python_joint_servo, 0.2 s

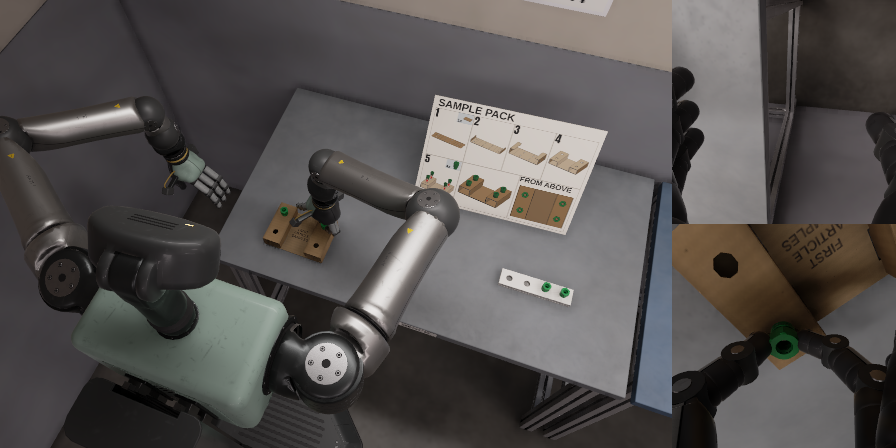R joints 89 17 -107 94 -66 -5 108, 521 -19 59, 8 10 -99, 53 84 13, 14, tips 0 -17 144, 23 84 143, 0 15 146, -23 81 144. L joints 108 60 -121 111 -67 9 46, 475 310 122, -1 -15 -99, 5 99 -15, 116, tips 0 67 145, 23 -66 147, 0 -66 146, -23 -66 146. Torso joints 801. Base. Camera -99 -364 1348, 43 21 -88, 36 -93 -5
right.servo_j([1.556, 0.299, -1.865, 1.642, -1.152, -0.089, 1.893])
right.gripper.move(0.014)
right.move_thumb(0.000, -0.017, 0.144)
right.move_index(0.023, 0.084, 0.143)
right.move_middle(0.000, 0.015, 0.146)
right.move_ring(-0.023, 0.081, 0.144)
left.servo_j([1.889, 1.053, -2.111, 1.934, -1.164, 0.158, 0.804])
left.gripper.move(0.116)
left.move_thumb(0.000, 0.067, 0.145)
left.move_index(0.023, -0.066, 0.147)
left.move_middle(0.000, -0.066, 0.146)
left.move_ring(-0.023, -0.066, 0.146)
torso.move(0.801)
base.move(0.000, 0.000, 0.000)

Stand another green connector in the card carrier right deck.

right.gripper.move(0.000)
right.move_thumb(0.000, -0.015, 0.143)
right.move_index(0.023, 0.085, 0.143)
right.move_middle(0.000, 0.011, 0.145)
right.move_ring(-0.023, 0.080, 0.144)
left.move_thumb(0.000, 0.067, 0.146)
